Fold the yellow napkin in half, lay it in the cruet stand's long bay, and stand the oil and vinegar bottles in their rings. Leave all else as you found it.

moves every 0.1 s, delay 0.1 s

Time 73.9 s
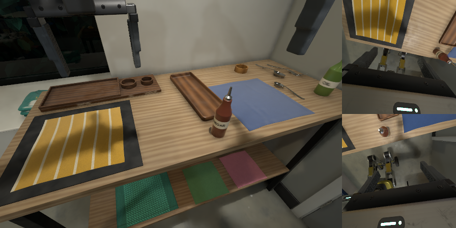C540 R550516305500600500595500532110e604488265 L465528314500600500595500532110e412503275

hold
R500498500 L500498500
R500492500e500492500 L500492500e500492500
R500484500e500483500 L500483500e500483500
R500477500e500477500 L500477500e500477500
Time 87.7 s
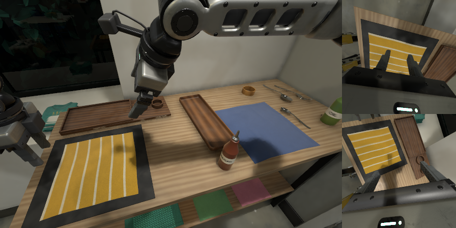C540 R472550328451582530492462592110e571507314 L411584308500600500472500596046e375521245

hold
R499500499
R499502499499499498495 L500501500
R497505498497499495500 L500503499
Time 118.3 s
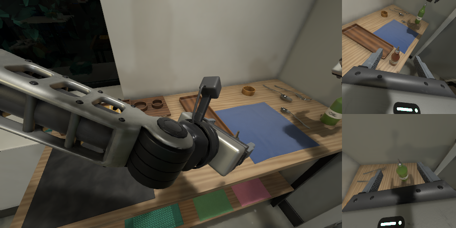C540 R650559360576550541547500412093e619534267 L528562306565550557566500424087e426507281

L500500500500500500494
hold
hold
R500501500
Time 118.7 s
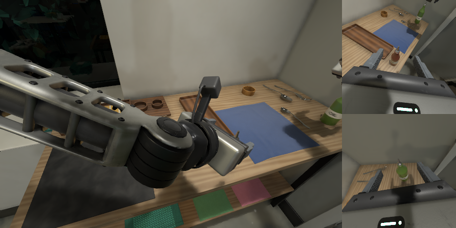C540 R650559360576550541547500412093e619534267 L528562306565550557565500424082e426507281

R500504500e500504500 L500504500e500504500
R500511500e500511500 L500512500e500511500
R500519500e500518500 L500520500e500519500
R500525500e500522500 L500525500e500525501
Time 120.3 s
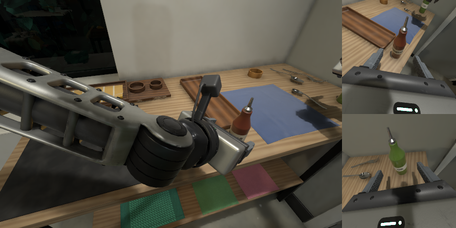C540 R650558360576550541547500412093e620534267 L528562306566550557565500424082e426507281

hold
L501501501
L503502503500500500496
L506505505
L508507507500500500496
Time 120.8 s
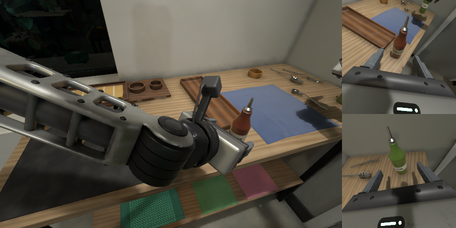C540 R650559360576550541547500412093e619534267 L529562307565550557565500424078e427508282

L510509509
L512510511500500500495
L513510512
L513510512500500500496
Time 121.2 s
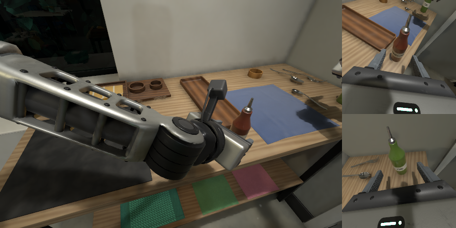C540 R650559360576550541547500412093e620534267 L533566311565550557566500424069e430511283

L513509511
L513509511500500500496
L511508510
L509507509
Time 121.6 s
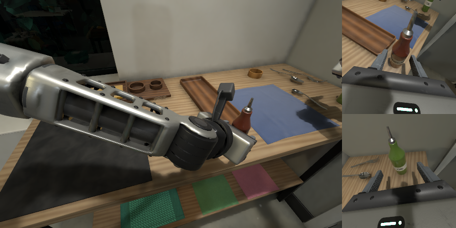C540 R650559360576550541547500412093e619534267 L539570316565550557566500424061e436515285

L507505506
L504503503
hold
hold
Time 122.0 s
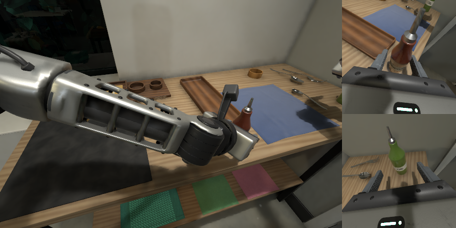C540 R650559360576550541547500412093e619534267 L542572319565550557566500425061e439517286

L500500500500500500491
hold
hold
hold
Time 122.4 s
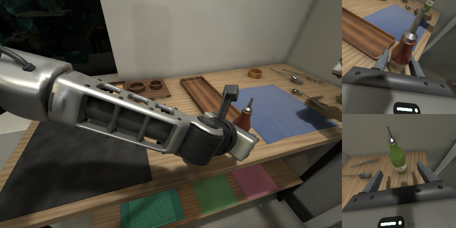C540 R650559360576550541547500412093e619534267 L542572319565550557566500424052e439517286

L500500500500500500492
hold
L500500500500500500492
hold
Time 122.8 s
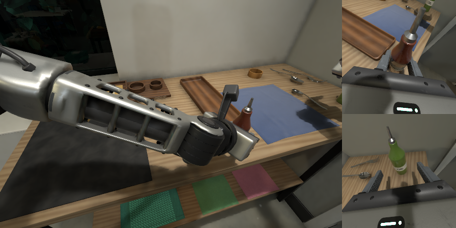C540 R650559360576550541547500412093e619534267 L542572319565550557566500424041e439517286

L500500500500500500490
L500500500500500500490
L500500500500500500490
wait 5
L500499500
L500498500
L500496500
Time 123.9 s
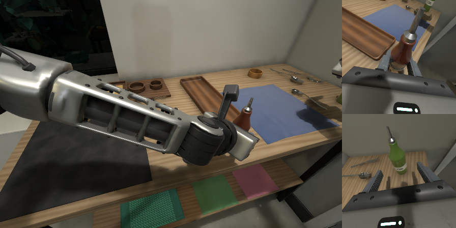C540 R650559360576550541547500412093e619534267 L542572319565550557566500425041e439517286

L499494500
L499490500
L499487500500499500500
L498484501
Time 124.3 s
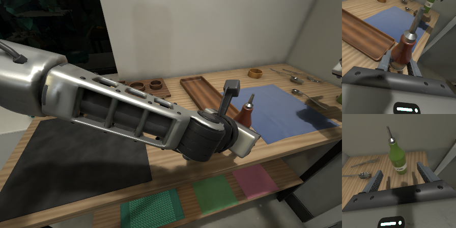C540 R650559360576550541547500412093e619534267 L541568319565550557566500425041e439513285

L496482503500499500500
L492482508500497500500
L488485513500496500500
L485489518500495500500
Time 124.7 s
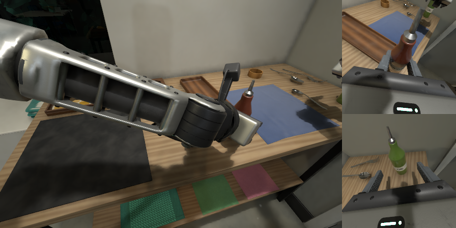C540 R650559360576550541547500412093e619534267 L538561322563550559569500427041e437507283

L482492522500493499500
L481493524500493500500
L479494524500493500500
L479495524501493500500e493495497
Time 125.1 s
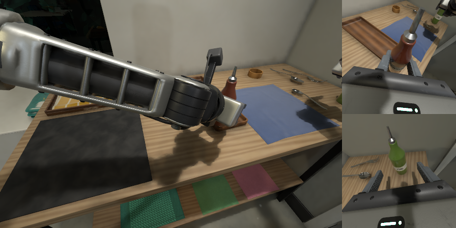C540 R650559360576550541547500412093e619534267 L530558332557550565576500434041e433505282

L479497524500492500500
L480496525500492500500
L480496525500493500500
L480497525500493500500
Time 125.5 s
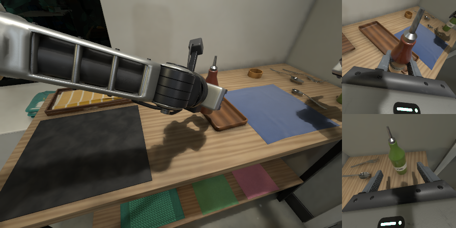C540 R650558360576550541547500412093e619534267 L522557341550550571582500442041e431504281

L480497524500493500500
L479498524500493500500
L479498525501493500500
L480500524500493500500
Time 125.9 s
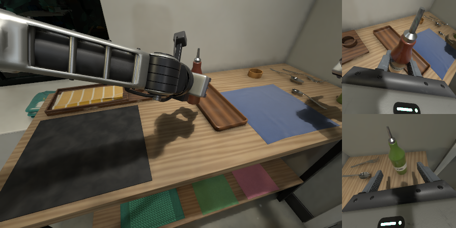C540 R650558360576550541547500412093e619534267 L514556352543550575587500451041e429504281

L481500524500492500500
L480500524500492500500
L480500524500493500500
L480499524500493500500
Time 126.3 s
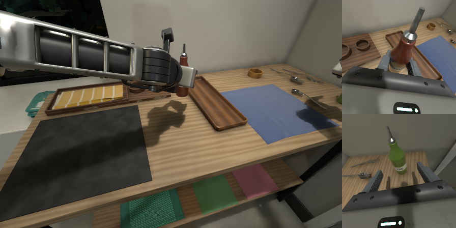C540 R650559360576550541547500412093e619534267 L505556362534550580592500461041e429506281

L480499524500492500500
L480500524501492500500
L480501524501492500500
L480501524500493500500e507504503
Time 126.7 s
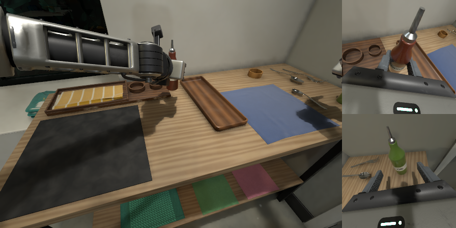C540 R650558360576550541547500412093e620534267 L495556374523550584596500473041e430508283

L481501524500493500500e509504503
L481502525500493500500
L481503524500494500500
L483503523500495500500
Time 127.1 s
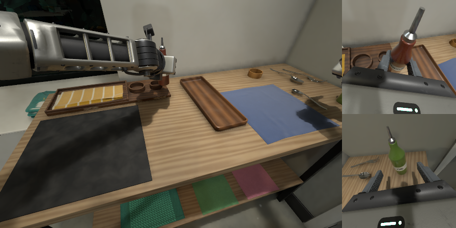C540 R650559360576550541547500412093e619534267 L488557383516550585598500482041e433510284

L485503521500495501500
L488503519501496501500
L490504516501497500500
L493506513
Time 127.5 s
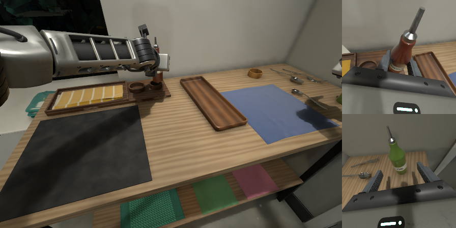C540 R650559360576550541547500412093e619534267 L482559392510550586599500488041e437516286

L495507510500499500500
L496507507
L497505504
L498503502
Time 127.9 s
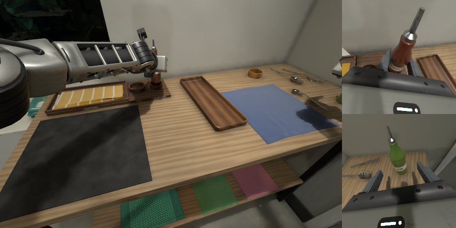C540 R650559360576550541547500412093e619534267 L480562396509550586599500489041e440522287

hold
hold
L500501500
L500503500
L500504500
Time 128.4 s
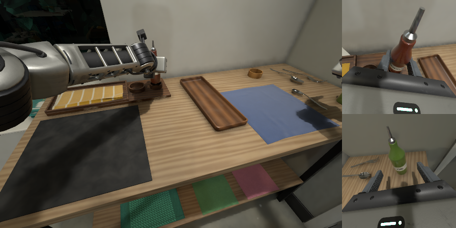C540 R650559360576550541547500412093e619534267 L480563396509550586599500489041e440522287

L500505500
L500505500
L500505500
L500505500
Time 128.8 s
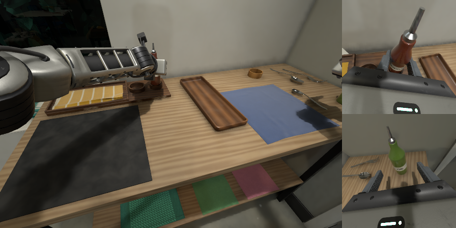C540 R650559360576550541547500412093e619534267 L479565397509550586599500489041e441524287

L500504500
L500502500
R500500500
hold
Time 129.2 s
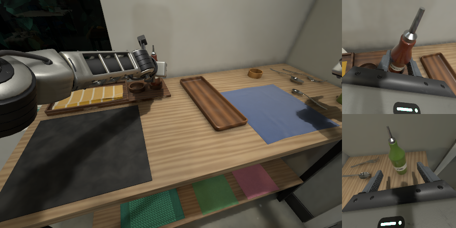C540 R650559360576550541547500412093e619534267 L479567397509550586599500489041e441524287

hold
L500500500
L499502500
L499504499
L499504499
L500504500
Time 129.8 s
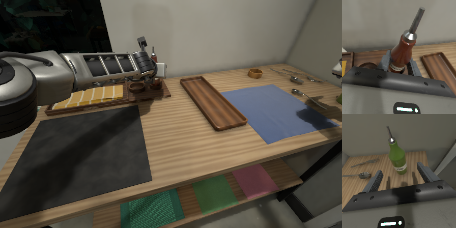C540 R650559360576550541547500412093e619534267 L479568396509550586599500489041e441525287

L500504501
L501503501
L501504500
hold
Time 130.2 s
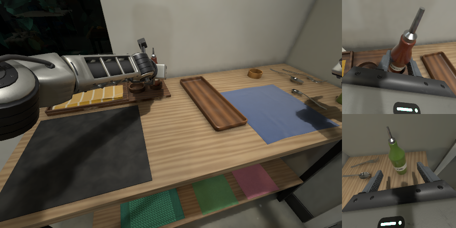C540 R650559360576550541547500412093e619534267 L479569397509550586599500489041e441525287

hold
L500502500500500500505
L500501500500500500514
L500501500500500500511
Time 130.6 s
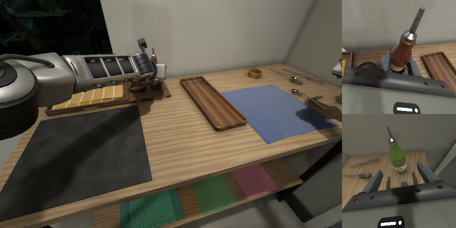C540 R650559360576550541547500412093e619534267 L479569396509550586599500489055e441525287

L500499500500500500513
hold
hold
hold
